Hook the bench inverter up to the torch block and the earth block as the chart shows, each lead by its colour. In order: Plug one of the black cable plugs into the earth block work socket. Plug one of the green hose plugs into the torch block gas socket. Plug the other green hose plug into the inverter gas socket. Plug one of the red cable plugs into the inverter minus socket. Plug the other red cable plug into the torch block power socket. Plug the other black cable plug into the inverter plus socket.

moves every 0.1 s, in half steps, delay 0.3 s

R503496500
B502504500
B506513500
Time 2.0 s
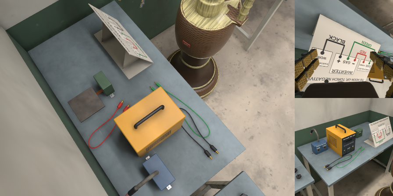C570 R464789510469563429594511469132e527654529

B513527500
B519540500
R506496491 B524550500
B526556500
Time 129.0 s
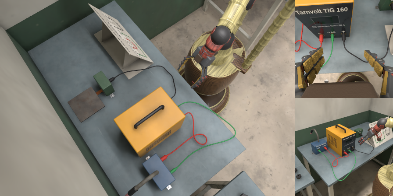C570 R541777378456584468442500581118e625697487

hold
hold
hold
hold
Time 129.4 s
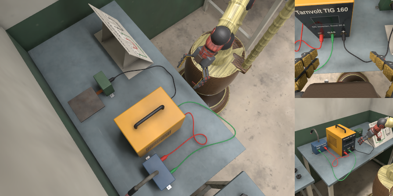C570 R541777378456584469442500581132e625697487

hold
hold
hold
hold
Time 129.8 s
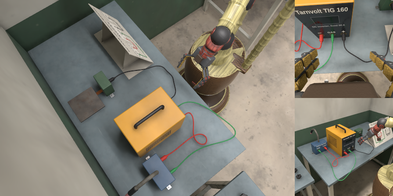C570 R541777378456584469442500581132e625697487

hold
hold
hold
hold
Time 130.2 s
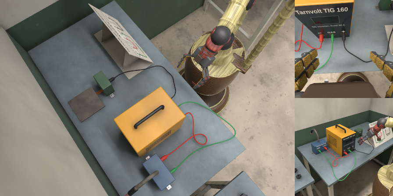C570 R541777378456584469442500581132e625697487

done
